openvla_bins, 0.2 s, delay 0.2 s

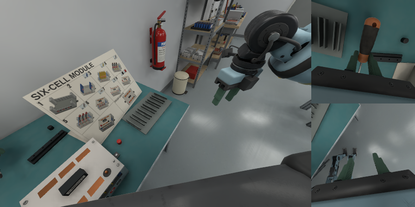R 245 -15 379, 1 69 73, 94 -26 23, 52. L -558 178 353, -5 67 74, 53 -62 58, 26. Base. Head -9 47. Camera 477, 0 -68 -73

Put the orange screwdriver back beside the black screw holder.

128 128 128 128 128 128 120 128 143 144 128 128 128 0 128 128 128 128 128
